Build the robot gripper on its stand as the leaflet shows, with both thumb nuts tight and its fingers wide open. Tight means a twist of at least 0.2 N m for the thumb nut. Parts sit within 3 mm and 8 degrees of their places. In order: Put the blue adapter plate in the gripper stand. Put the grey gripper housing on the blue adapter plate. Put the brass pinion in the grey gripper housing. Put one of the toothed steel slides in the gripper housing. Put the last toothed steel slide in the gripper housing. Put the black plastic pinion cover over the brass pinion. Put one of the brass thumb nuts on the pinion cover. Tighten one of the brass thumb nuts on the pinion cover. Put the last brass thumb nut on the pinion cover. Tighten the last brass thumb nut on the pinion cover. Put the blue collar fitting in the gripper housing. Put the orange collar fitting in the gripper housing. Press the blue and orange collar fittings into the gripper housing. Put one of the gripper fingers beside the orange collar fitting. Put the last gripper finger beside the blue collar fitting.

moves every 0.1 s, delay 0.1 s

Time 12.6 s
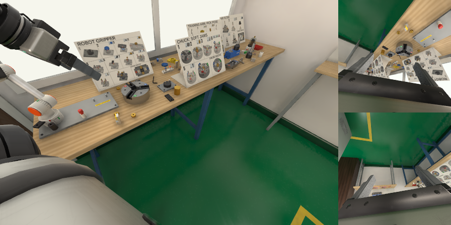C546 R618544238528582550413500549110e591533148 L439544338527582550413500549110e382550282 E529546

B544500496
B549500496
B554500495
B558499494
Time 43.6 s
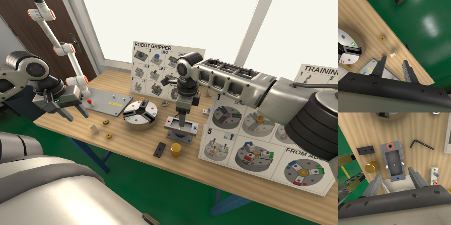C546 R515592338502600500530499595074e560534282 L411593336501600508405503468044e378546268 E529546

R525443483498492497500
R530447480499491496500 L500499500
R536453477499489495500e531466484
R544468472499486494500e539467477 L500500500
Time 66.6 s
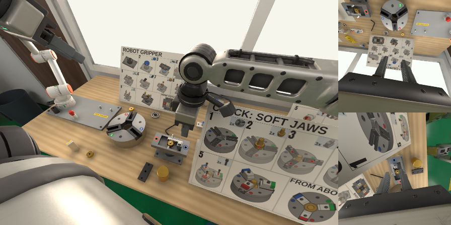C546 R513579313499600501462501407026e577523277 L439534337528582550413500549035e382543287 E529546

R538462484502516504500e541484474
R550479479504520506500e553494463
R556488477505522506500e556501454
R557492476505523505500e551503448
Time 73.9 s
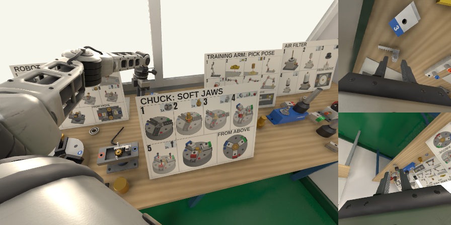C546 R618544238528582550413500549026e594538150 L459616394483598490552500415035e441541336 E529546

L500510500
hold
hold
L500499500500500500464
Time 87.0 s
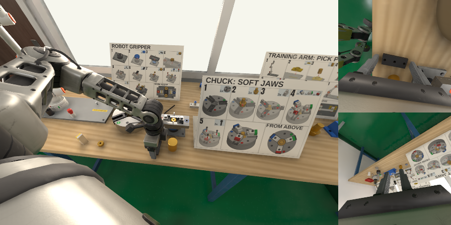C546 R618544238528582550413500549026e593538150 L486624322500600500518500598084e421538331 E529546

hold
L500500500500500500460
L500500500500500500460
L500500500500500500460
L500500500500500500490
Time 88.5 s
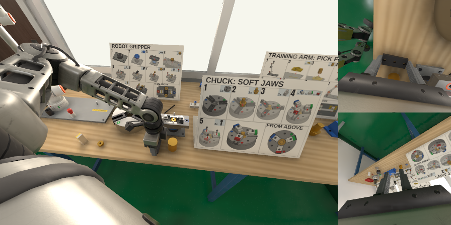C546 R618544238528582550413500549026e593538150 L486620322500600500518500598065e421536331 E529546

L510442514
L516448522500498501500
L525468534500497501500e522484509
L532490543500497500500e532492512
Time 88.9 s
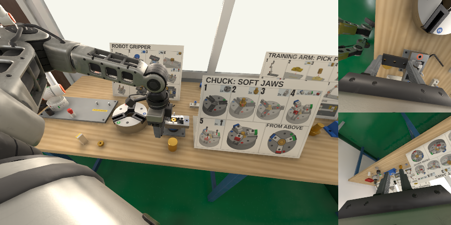C546 R618544238528582550413500549026e594538150 L492597330500600500516500599065e420527331 E529546

L531507543500497499500e532501511
L525516535500497499500
L514512520
L505505507
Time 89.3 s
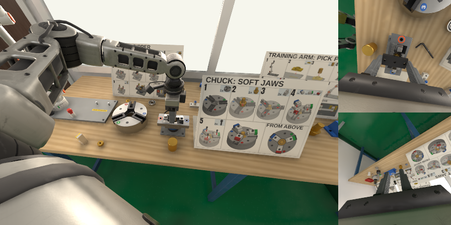C546 R618544238528582549413500549026e594538150 L504600346500600499512501599065e434526335 E529546

L501501501501500500500
hold
hold
L499501500
L499503499
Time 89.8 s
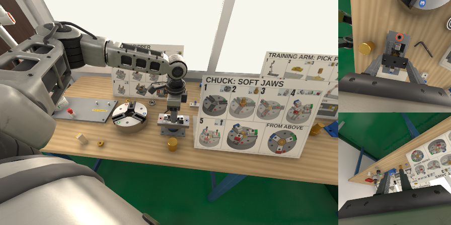C546 R618544238528582550413500549026e594538150 L505600347500600500511500599065e436527336 E529546

L499505499
L500507500
L500508500
L500509500
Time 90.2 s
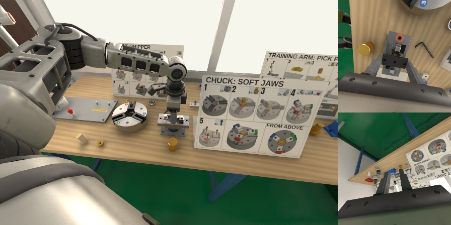C546 R618544238528582550413500549026e594538150 L504602347500600500511500599065e436528336 E529546

L500509500
L500508500
L500505500
hold
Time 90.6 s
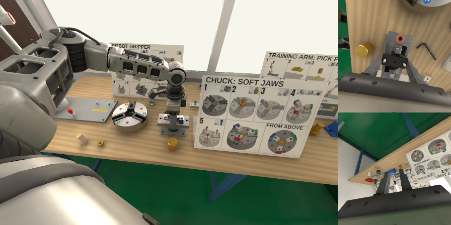C546 R618544238528582550413500549026e594538150 L504606347500600500512500599065e436530336 E529546

hold
L500501500500500500513
L500500500
hold
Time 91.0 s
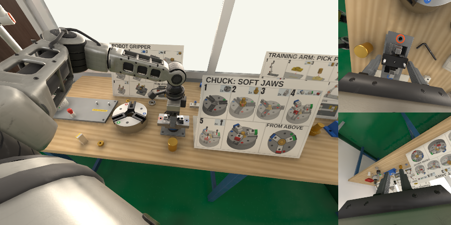C546 R618544238528582550413500549026e594538150 L504606347500600500512500599078e436530336 E529546

L500498500
L500496500
L498491501500498500500
L490479507500491500500
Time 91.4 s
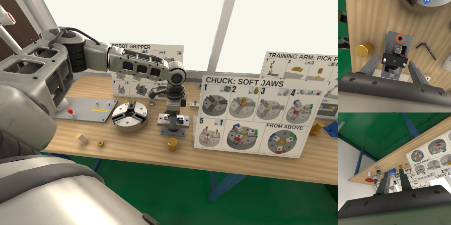C546 R618544238528582550413500549026e594538150 L504605347500600500511500599078e436529336 E529546

L481468515500481500500
L471472522500471500500e475487492
L463482527500465500500e472491490
L460491529500462500500e474498490
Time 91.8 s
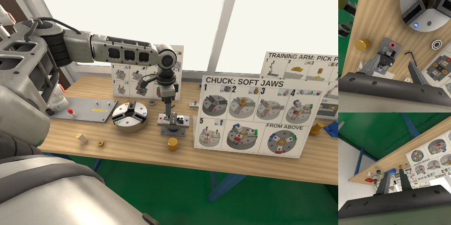C546 R618544238528582550413500549026e594538150 L494594355500600500477500597078e428525334 E529546

L461497530500461500500e479501491
L461502530500462500500e483501492
L461506529500462501500
L461509529500462501500
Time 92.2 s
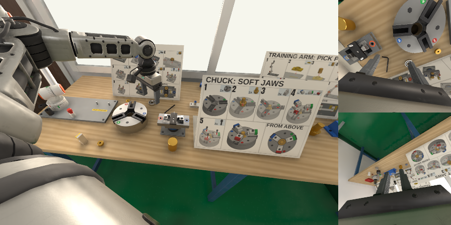C546 R618544238528582550413500549026e594537150 L476592368500600500426500567078e418524329 E529546

L461511530500462500500
L461511530501462500500
L461511529501462500500
L460515529500462500500
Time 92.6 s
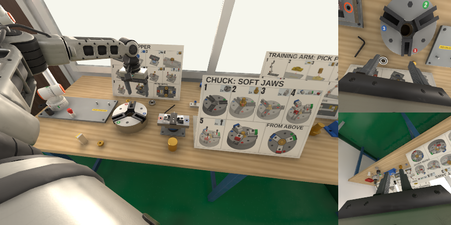C546 R618544238528582550413500549026e594537150 L459597381500600500401500514078e414527327 E529546

L461519529500462500500e507507504
L461526529500462501500e514510508
L464529528501465501500e518516509
L478519517501479501500e513512506
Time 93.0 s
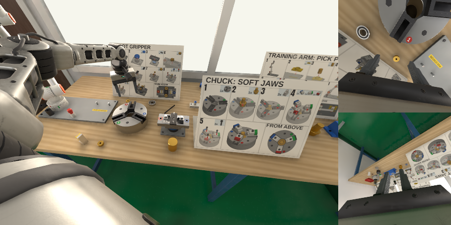C546 R618544238528582550413500549026e594537150 L442607395500600499410500456078e417531329 E529546

L493506505501493500500
hold
hold
hold
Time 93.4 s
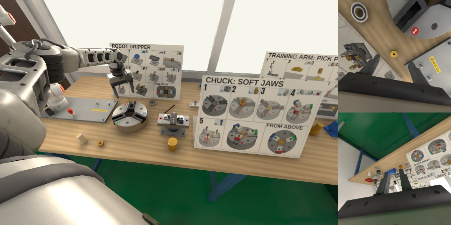C546 R618544238528582550413500549026e594538150 L438610397500600500416500445078e420534331 E529546

hold
L501500500
L501501500
hold
hold
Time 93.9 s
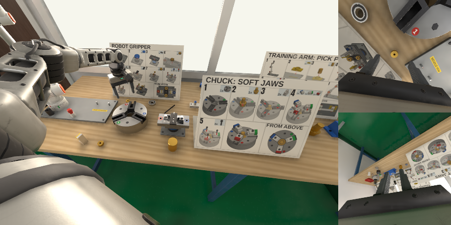C546 R618544238528582550413500549026e594538150 L438611397500600500416500446078e420534330 E529546

hold
L500500500500500500464
hold
hold
hold
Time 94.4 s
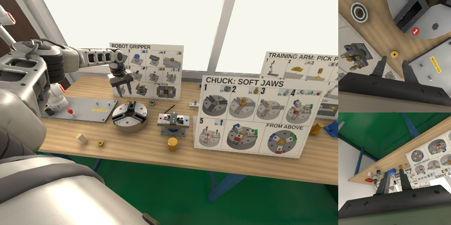C546 R618544238528582550413500549026e594538150 L438611397500600500416500446042e420534330 E529546

L500504500500496500500
L501511500500489500500
L502516500500485500500
L501517500500483500500
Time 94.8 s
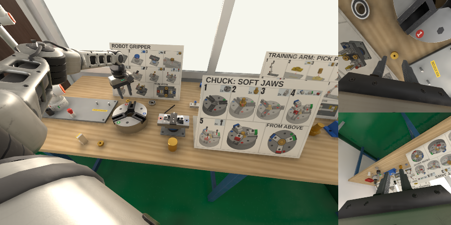C546 R618544238528582550413500549026e594538150 L439614397500600500422500437042e421536331 E529546

L501518500500487500500
L501521499500494500500
L500518500
hold
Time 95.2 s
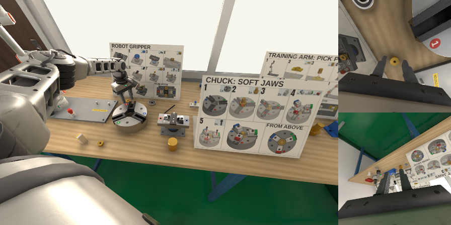C546 R618544238528582550413500549026e594538150 L439622397500600500433500426042e424540332 E529546

L500501500
hold
hold
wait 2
L499500500
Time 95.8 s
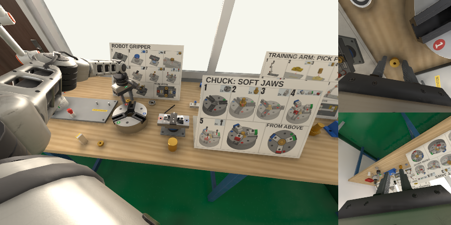C546 R618544238528582550413500549026e594538150 L439623397500600500433500426042e425541332 E529546

hold
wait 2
L500500500500500500460
L500500500500500500460
L500500500500500500467
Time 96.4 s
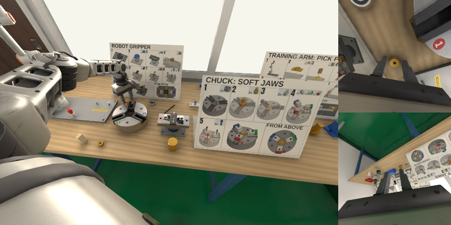C546 R618544238528582550413500549026e594538150 L439624397500600500433500426033e424541332 E529546

hold
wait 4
L500496500
L501489499
L505471496500499500500
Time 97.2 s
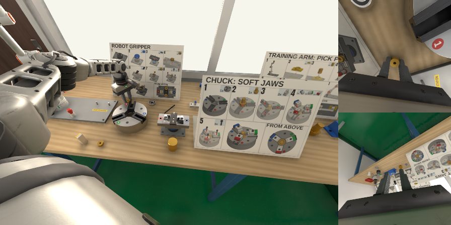C546 R618544238528582550413500549026e594538150 L439622397500600500433500426023e424541331 E529546

L511455490500498500500e480471494
L521453482500497500500
L530461474499496500500
L537475468499494500500
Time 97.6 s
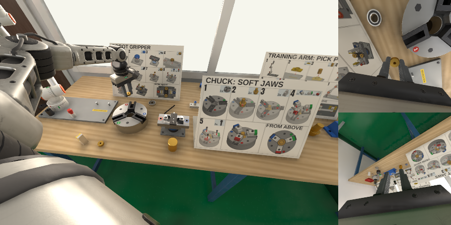C546 R618544238528582550413500549026e593538150 L446605391500600501436501424023e416531329 E529546

L542486464499493500500
L544490462499493500500
L545491462500493499500e504492502
L544492462500493499500
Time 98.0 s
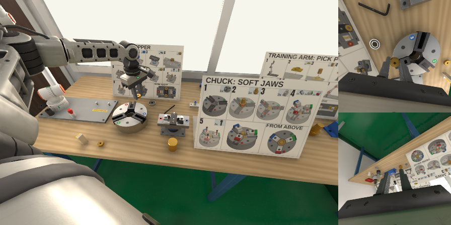C546 R618544238528582549413500549026e593538150 L464598375499600501444500417023e413527327 E529546

L544493462499493500500
L544493463499493500500
L544493463500493500500e522492510
L544498463500493499500
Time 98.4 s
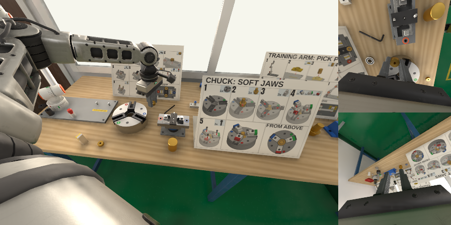C546 R618544238528582549413500549026e593538150 L483595358499600501453500412023e418524329 E529546

L543505463499493499500
L537514468499494500500
L529518475500495500500
L517512486
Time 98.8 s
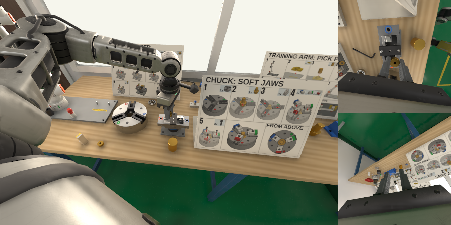C546 R618544238528582550413500549026e594537150 L501598343499600500462500408023e430523334 E529546

L505504495
hold
hold
L500501501
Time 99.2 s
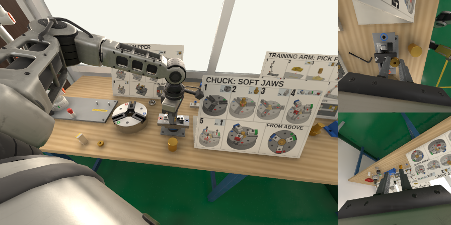C546 R618544238528582550413500549026e594537150 L503600340500600500463500407023e434525335 E529546

L501502502
L500504501
L500506500
L500506500
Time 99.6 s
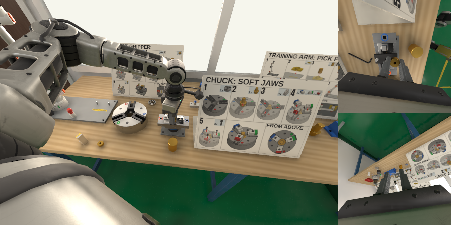C546 R618544238528582550413500549026e594538150 L503601341500600500463500407023e435525335 E529546

L500505500
L500503501
hold
L500501501
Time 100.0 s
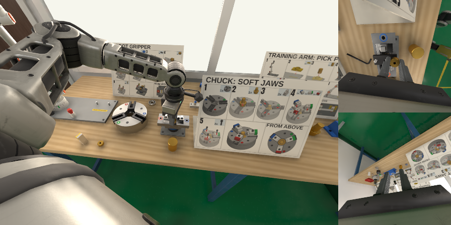C546 R618544238528582550413500549026e594538150 L503603341500600500463500407023e435526336 E529546

hold
L500501501500504500500e501497500
L500501501500525500500e501497500
L500501500500547500500
L500501500500557500500
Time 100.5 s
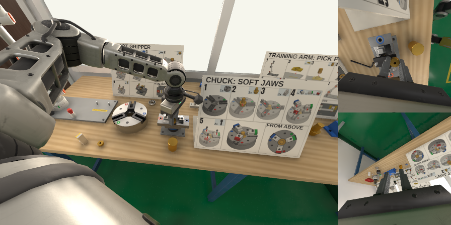C546 R618544238528582550413500549026e594538150 L503603341500600500440500420023e435525336 E529546

L500501500500558500500e500500500
L500501500500558500500
L500501500500559500500e501498500
L500501500499559500500
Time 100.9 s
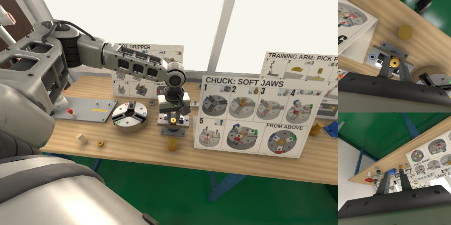C546 R618544238528582550413500549026e594538150 L504603341500600501400500496023e435526336 E529546

L500501500500558501500
L500501500500558500500e500501500
L500501500500559500500
L500501500500558501500e501497500
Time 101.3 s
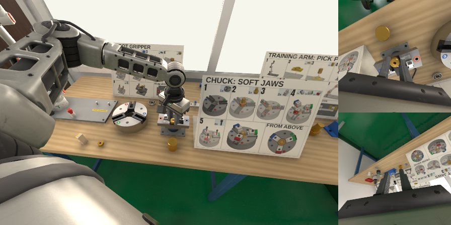C546 R618544238528582550413500549026e594538150 L504603341500600500435500576023e435526336 E529546

Re500500500 L500501500500558500500
L500501500500559500500
L499501500500559500500
L499501500500558500500
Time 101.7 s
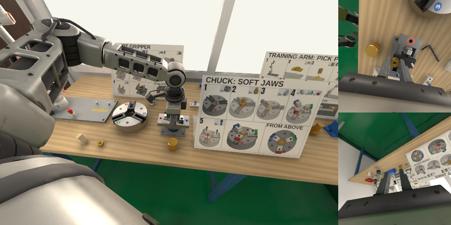C546 R618544238528582550413500549026e594537150 L504603341500600500519500598023e435525336 E529546

L499501500500558500500e501499500
L500501500500558500500
L500501500500558500500
L500501501500559500500e499500500
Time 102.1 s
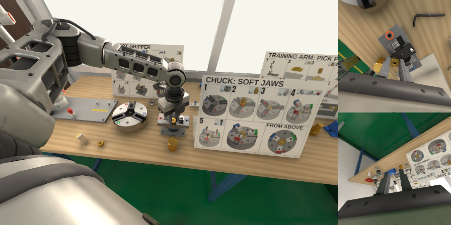C546 R618544238528582550413500549026e594537150 L504603341500600500588500547023e435525336 E529546

L500501501500559500500
L500501501500558500500
L500501501500558500500e500499500
L500501501500559500500
